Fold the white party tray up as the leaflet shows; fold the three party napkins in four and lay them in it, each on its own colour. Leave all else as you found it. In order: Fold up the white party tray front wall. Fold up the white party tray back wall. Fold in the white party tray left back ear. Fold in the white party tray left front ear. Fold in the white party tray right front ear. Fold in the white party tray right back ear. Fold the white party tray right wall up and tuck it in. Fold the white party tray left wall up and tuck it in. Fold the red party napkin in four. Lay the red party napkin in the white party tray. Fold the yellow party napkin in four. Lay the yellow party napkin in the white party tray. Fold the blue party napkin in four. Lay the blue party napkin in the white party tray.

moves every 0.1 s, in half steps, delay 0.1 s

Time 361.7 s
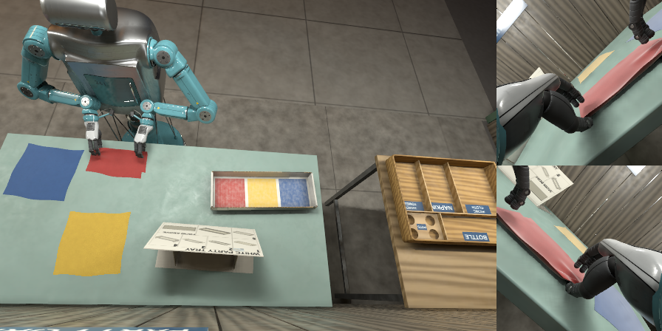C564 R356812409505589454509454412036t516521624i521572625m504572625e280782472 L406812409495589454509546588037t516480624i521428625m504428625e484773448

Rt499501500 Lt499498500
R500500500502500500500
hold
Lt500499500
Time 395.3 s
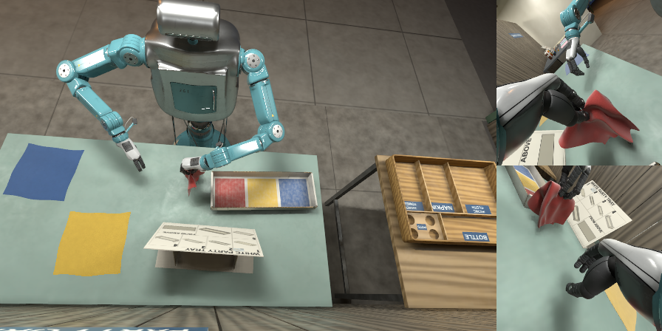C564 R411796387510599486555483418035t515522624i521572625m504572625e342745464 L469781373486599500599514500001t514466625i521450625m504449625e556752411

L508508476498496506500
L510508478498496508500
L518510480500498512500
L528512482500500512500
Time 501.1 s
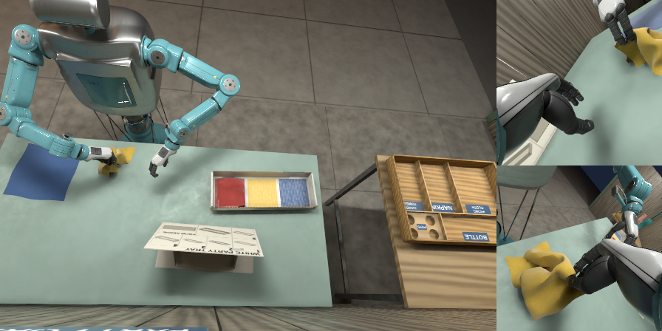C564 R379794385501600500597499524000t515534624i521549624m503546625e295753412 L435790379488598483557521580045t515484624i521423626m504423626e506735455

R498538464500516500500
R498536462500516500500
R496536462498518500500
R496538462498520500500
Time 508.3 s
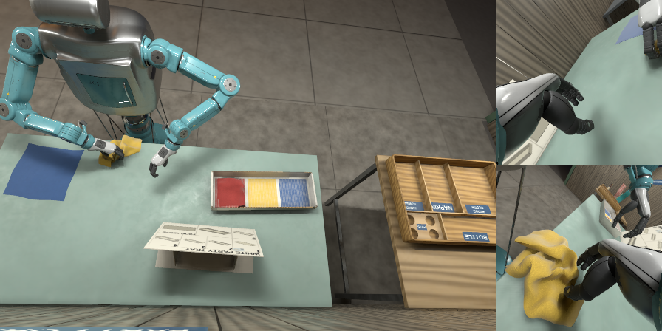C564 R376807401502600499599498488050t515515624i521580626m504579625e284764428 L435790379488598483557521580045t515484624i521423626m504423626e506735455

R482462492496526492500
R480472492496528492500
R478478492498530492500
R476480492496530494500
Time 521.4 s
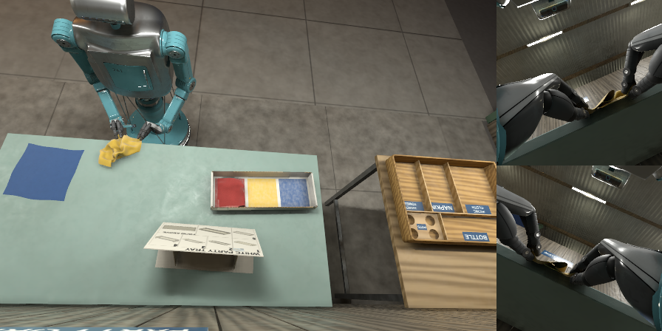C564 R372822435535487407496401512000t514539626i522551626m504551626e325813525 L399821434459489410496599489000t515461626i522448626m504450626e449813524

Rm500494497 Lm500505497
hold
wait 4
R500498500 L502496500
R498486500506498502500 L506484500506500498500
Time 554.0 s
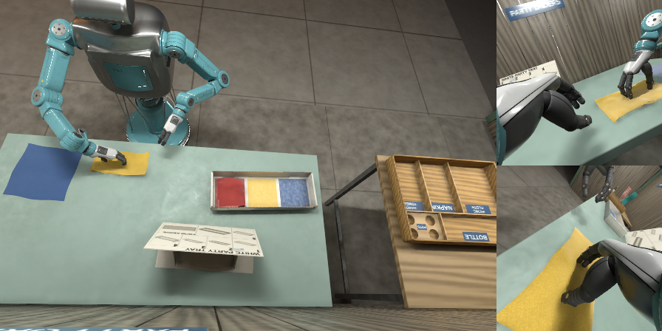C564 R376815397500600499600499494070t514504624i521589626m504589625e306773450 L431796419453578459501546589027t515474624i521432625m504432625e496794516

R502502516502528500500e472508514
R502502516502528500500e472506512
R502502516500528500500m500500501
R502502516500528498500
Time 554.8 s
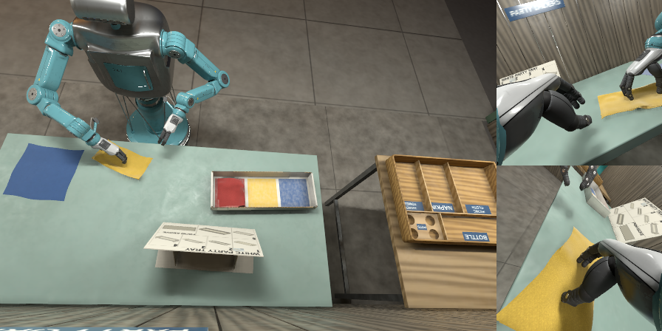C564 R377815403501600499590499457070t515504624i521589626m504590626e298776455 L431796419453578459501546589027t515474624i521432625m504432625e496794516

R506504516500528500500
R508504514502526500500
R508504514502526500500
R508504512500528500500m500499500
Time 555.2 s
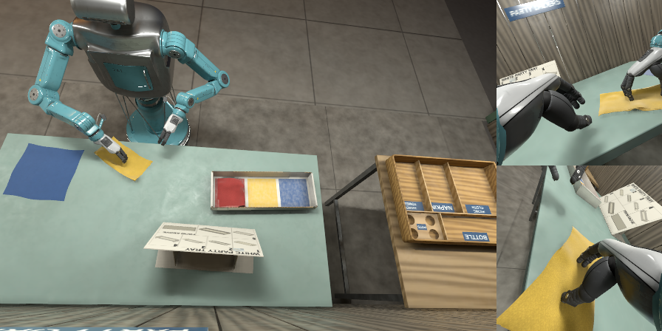C564 R379815406501600499580499440070t515504624i521589626m504589626e298779457 L431796419453578459501546589027t515474624i521432625m504432625e496794516

R510504512500528500500
R510504512502528500500
R512504512502528500500m500499500
R512504512500526500500t501500501m500499500
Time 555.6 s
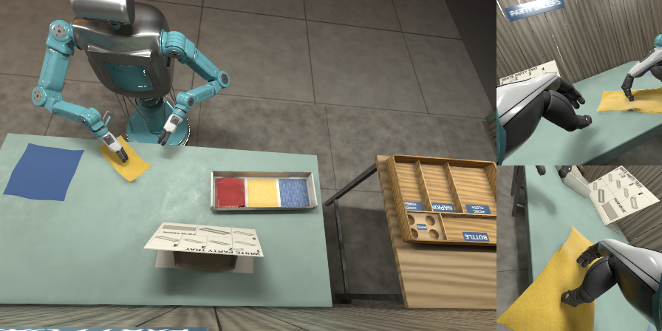C564 R381815408501600499566499425070t515504624i521589626m504589625e300782458 L431796419453578459501546589027t515474624i521432625m504432625e496794516

R514504512500526500500
R514504510500528500500m500500499
R514504508500528500500t501501500
R514504508500528500500t501503500i500499500m500499500
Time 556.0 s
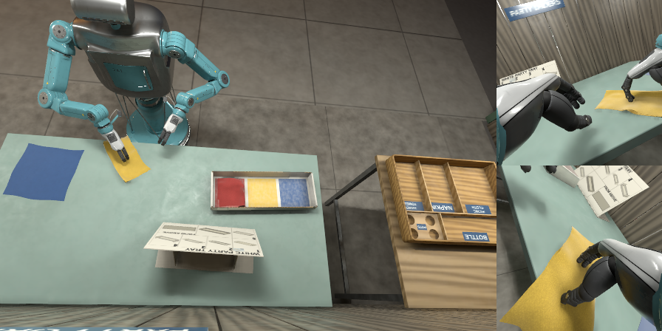C564 R383815410500600499551499414071t514503625i521589626m504588625e304785458 L431796419453578459501546589027t515474624i521432625m504432625e496794516

R514504508500526500500t501509500i500495500m500497500
R514504508500526500500t502516500i500490500m500494500
R514504506500528500500t502513500i500492500
R516504504498528500500t502508500i500495500m500495500
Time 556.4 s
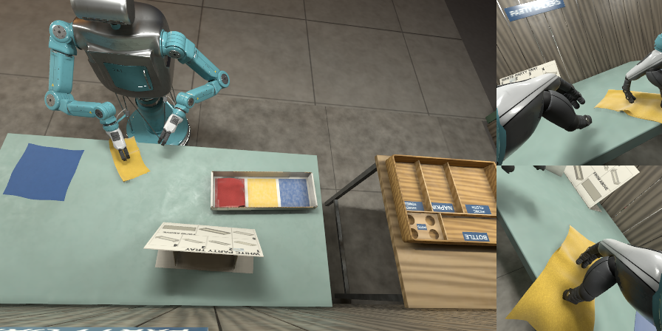C564 R386815411500600500533500406057t514512625i521582626m504584625e310787458 L431796419453578459501546589027t515474624i521432625m504432625e496794516

R516506504498528500500t501504499i500496499m500494500e532504500
R516506504500528500500m500494500
R516504502500528500500t501501500i500497500
R516504502500526500500m500497500
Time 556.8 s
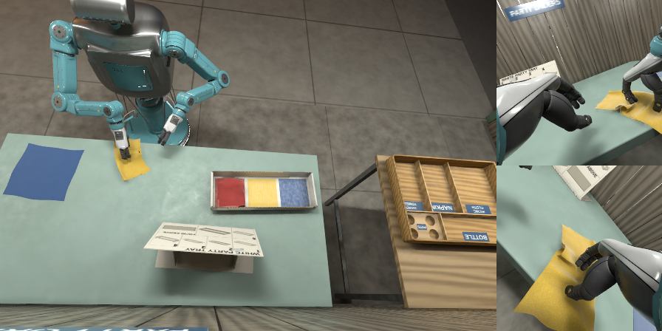C564 R389815412500600500514500401045t514517624i521577625m504578625e318788458 L431796419453578459501546589027t515474624i521432625m504432625e496794516

R514504502498522500500
R510504502498516500500i500499500m500498500
R506504502m500498500
Ri500499500
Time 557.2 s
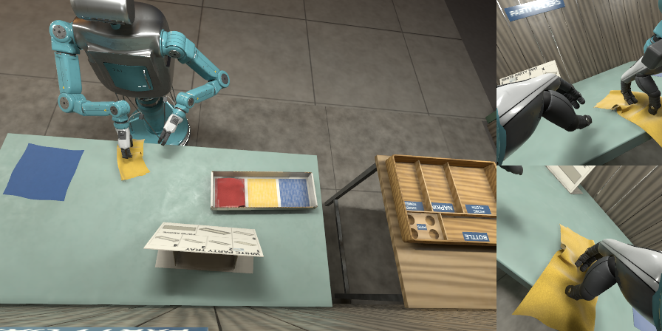C564 R392815412500600499500499400043t514517624i521576625m504575625e324789458 L431796419453578459501546589027t515474624i521432625m504432625e496794516

hold
Ri500499500
hold
R500494500t501499500
R500476500t501496500i500504500m500504501
R498458500496500500500t501493500i500508500m500509501
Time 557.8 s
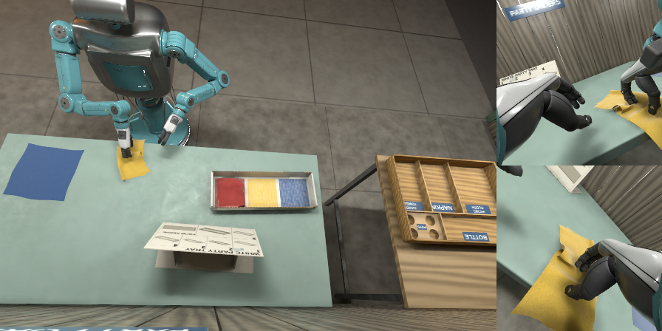C564 R392814412500600499500499400043t514517624i521575625m504574625e325789458 L431796419453578459501546589027t515474624i521432625m504432625e496794516

R496450502490498500500t501493500i500508500m500510500
R488456504482496498500
R474468510474494498500
R456480516468494498500t500499500i500501500e436506509 L500500500500500498500
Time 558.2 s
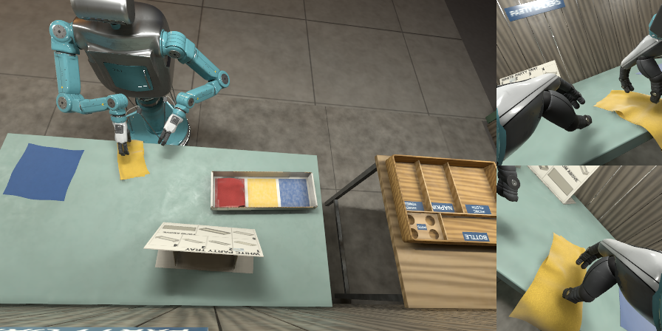C564 R390805413501599489502489401059t515510624i521583625m504584625e324787457 L431796419453578459501546589027t515474624i521432625m504432625e496794516

R444484519466494498500e422506517
R438488521466494500500e416506525
R438492525466492500500e414506533
R442498527466494498500e416506539
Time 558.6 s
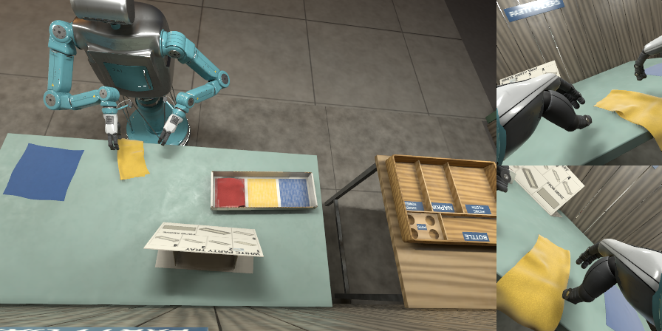C564 R378801416503594465506465407060t515509624i521584625m504585625e308788460 L431796419453579459501547589027t515474624i521432625m504432625e496793515

R446502527468496498500
R450506529468498498500
R454510530466502498500
R454512534466502496500
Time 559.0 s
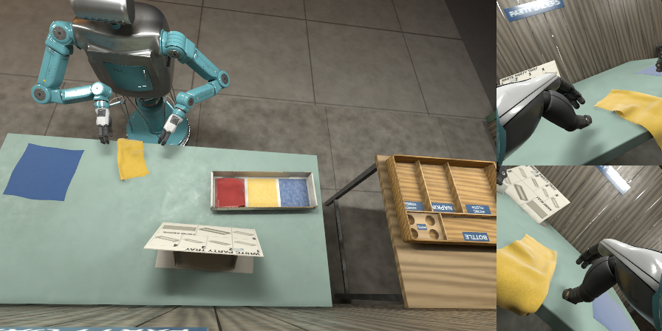C564 R367801421505582444508443418060t515509624i521584625m504585625e292789469 L431796419453579459501546589027t515474624i521432625m504432625e496793516

R456514536466502496500
R458516536466502498500e456502548
R460518536464504498500e464500544
R462518536464504498500
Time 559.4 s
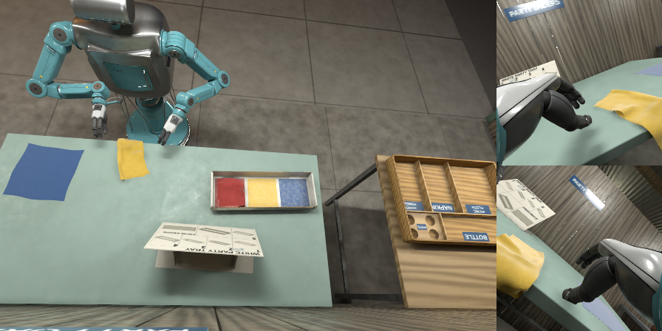C564 R358803428506566425505425434060t515509624i521584625m504585625e281791481 L431796419453579459501546589027t515474624i521432625m504432625e496794516

R468518532466502496500
R472522528466502498500
R476524524464502498500
R478528522464502498500
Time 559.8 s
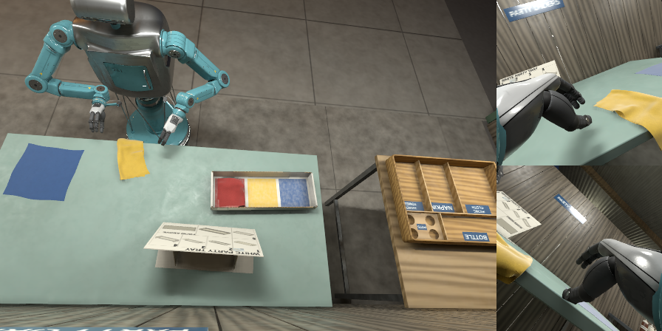C564 R352807434505545411503411455060t515509624i521584625m504585625e277791489 L431796419453579459501546589027t515474624i521432625m504432625e496793516

R482532520466502498500
R484536518466504498500
R486540518466504498500
R488544516466502498500
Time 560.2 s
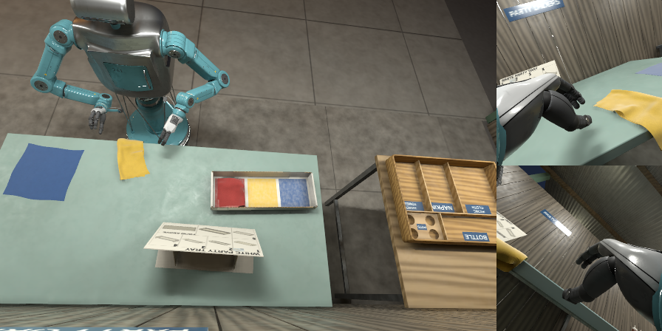C564 R348813438504520402501402480060t515509624i521584625m504585625e279795493 L431796419453579459501546589027t515474624i521432625m504432625e496793516

R490548514466502498500e542536522
R492544512470502498500e544536526
R494536510478502500500e538528522
R498522506486502500500e526518512
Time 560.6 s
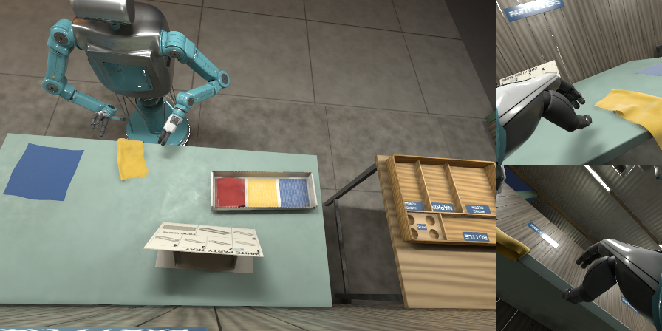C564 R346821441504497400500400503060t515509624i521584625m504585625e288802497 L431796419453579459501546589027t515474624i521432625m504432625e496794515

R500510502
hold
hold
hold
B500503500
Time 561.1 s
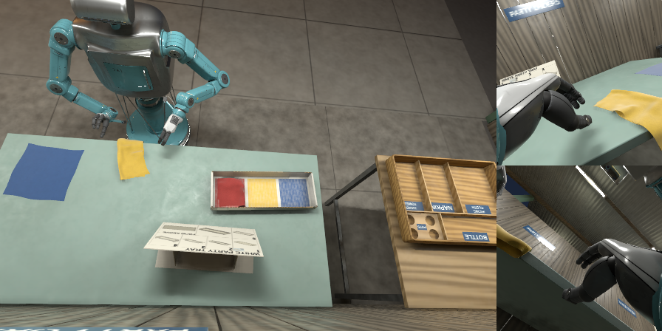C564 R346823442503493400500400507060t515509624i521584625m504585625e291804498 L431796419453579459501546589027t515474624i521432625m504432625e496794515

B498514500
B496529500
B493542500
B492552500
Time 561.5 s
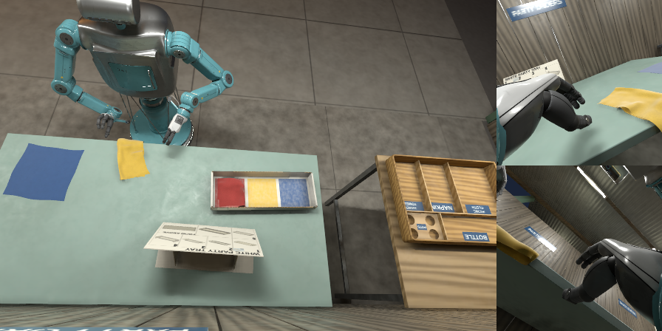C564 R354823442503493400500400507060t515509624i521584625m504585625e297804499 L439796420454579459501546589027t515474624i521432625m504432625e502794516

R500500500 L500500500 B491557500
B491558500
B491554501
B492545501
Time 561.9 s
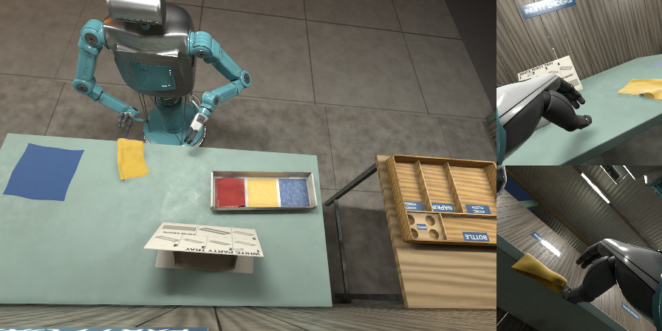C564 R379823446503493400500400507060t515509624i521584625m504585625e321804502 L465796424453579459501546589027t515474624i521432625m504432625e526794520

B494533500
B497520500
hold
hold
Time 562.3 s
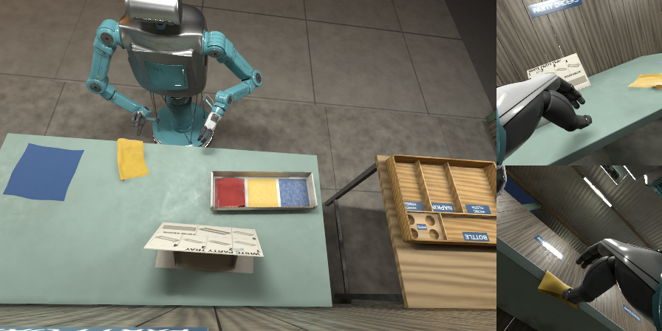C564 R392823448503493400500400507060t515509624i521584625m504585625e337804505 L478796426453578459501546589027t515474624i521432625m504432625e541794522

hold
hold
hold
hold
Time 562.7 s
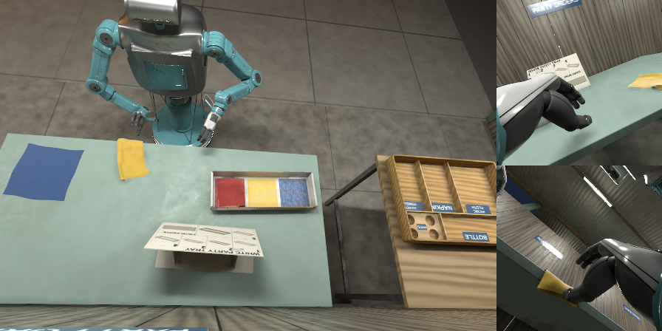C564 R391823448503493400500400507060t515509624i521584625m504585625e336804505 L477796426453579459501546589027t515474624i521432625m504432625e541794522

hold
R498500490498498500500t500496500i500504500m500504500
R494500478t500495500i500505500m500505500e500500500
R490500466496496500500
R488500458494494500500e502500498
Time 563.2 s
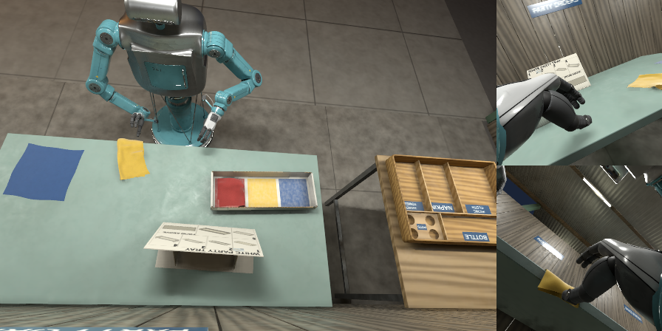C564 R391823446504492400500400508066t515507624i521587625m504588625e336804504 L477796426453579459501546589027t515474624i521432625m504432625e541794522

R488498450494494500500e504502498
R488498450
R490496450498498500500
R492496450
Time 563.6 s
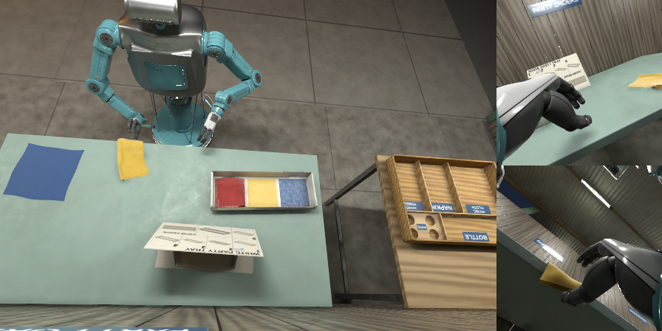C564 R389822436507488401499401512070t515505624i521589625m504590625e337804503 L477796426453579459501546589027t515474624i521432625m504432625e541794522

R496496460
R498496472
R498496486
R498492496
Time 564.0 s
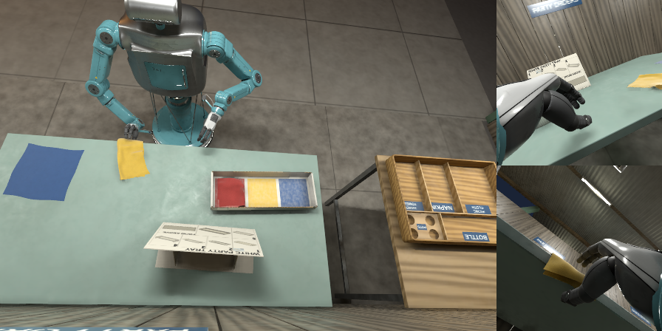C564 R387821428508488401499401512070t515505624i521589625m504590625e338804499 L477796426453579459501546589027t515474624i521432625m504432625e541794522

R500488504
R500484506
R500486508
R500488508
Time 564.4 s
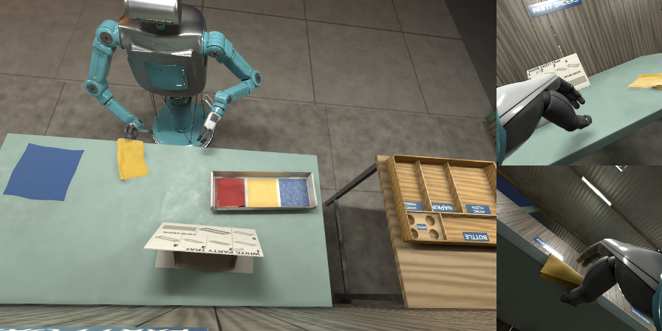C564 R387819428508488401499401512070t515505624i521589625m504590625e337803499 L477796426453579459501546589027t515474624i521432625m504432625e541794522

R500490510
R500492512
R500494512
R500496508
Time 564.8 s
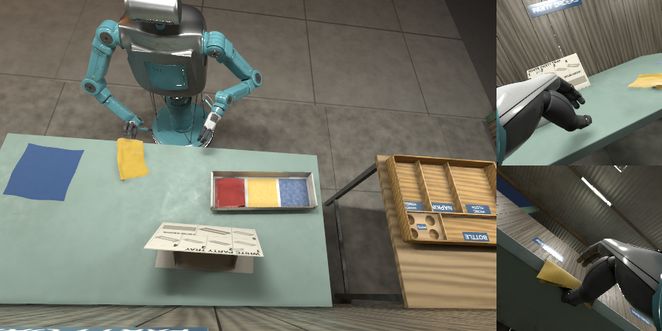C564 R387817430508488401499401512070t515504624i521589625m504590625e334802500 L477796426453579459501546589027t515474624i521432625m504432625e541794522

R500500504
R500500502
hold
hold
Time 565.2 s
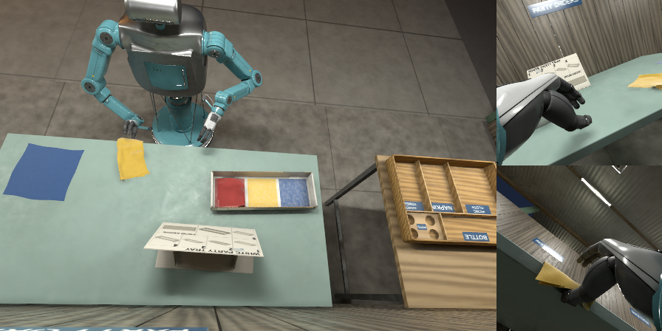C564 R387816431508488401499401512070t515504624i521589625m504590625e334802501 L477796426453579459501546589027t515474624i521432625m504432625e541794522

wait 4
R500500502
hold
hold
hold
R500504500t500507500i500495500m500494500
R500506502t500513500i500489500m500489500
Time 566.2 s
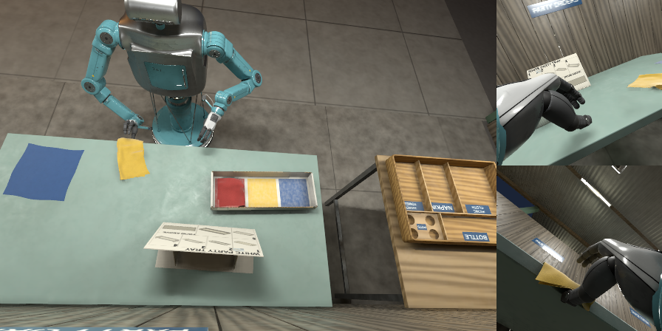C564 R387816431508488401499401512070t515504624i521589625m504590625e334802501 L477796426453579459501546589027t515474624i521432625m504432625e541794522

R500506504t500513500i500488500m500488500
R500508504t500511500i500488500m500488500
R500508502t500510500i500490500m500489500
R500506502t500508499i500494499m500498500
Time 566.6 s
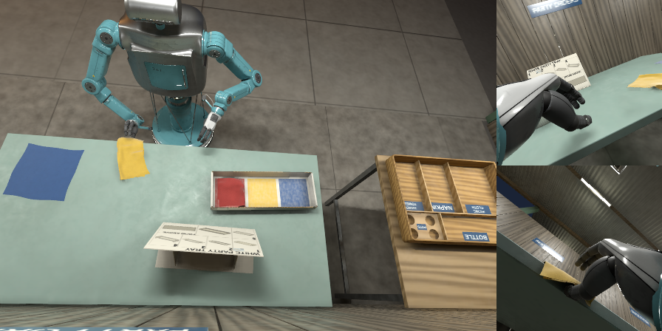C564 R387818432508488401499401512044t515517624i521576626m504577625e334802501 L477796426453579459501546589027t515474624i521432625m504432625e541794522

Rt500498500i500498500m500499500
Rt500501500i500499500m500498500
R502500500t501509498i500493499m500495499
Rt502525493i500484495m500491497
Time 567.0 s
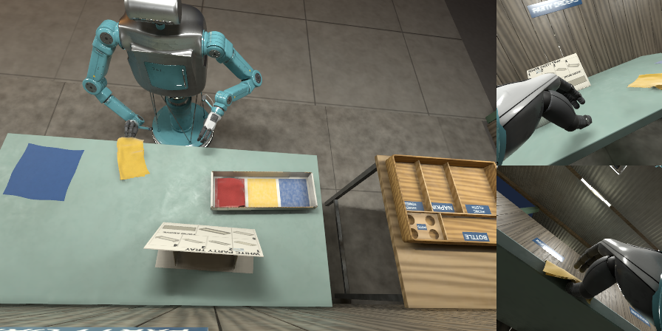C564 R387819432508488401499401512035t515522624i521571625m504572625e335803501 L477796426453579459501546589027t515474624i521432625m504432625e541794522

Rt500499500i500501500m500500501
Rt499492502i500504501m500502501
R500502500t499493504i500503503m500498502
R500504502t499500501i500499501
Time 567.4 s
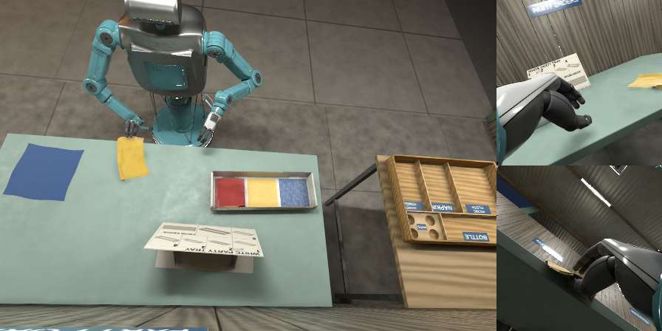C564 R387819432508488401499401512023t516529623i521566624m504568625e335803501 L477796426453579459501546589027t515474624i521432625m504432625e541794522

R500506502t500504500i500497500m500495500
R500506502t500505500i500495500m500494500
Rm500494500
Ri500496500m500495500
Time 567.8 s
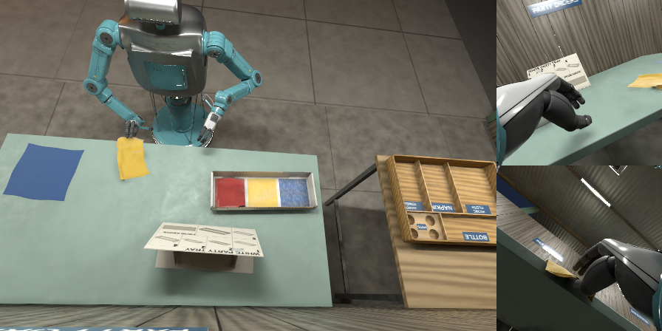C564 R387820432508488401499401512018t515530624i521563625m504563625e336803501 L477796426453579459501546589027t515474624i521432625m504432625e541794522

Rt500504500i500495500m500494500
Rt500504500i500495500m500494500
Rt500504500i500495500m500494500
Rt500504500i500494500m500494500
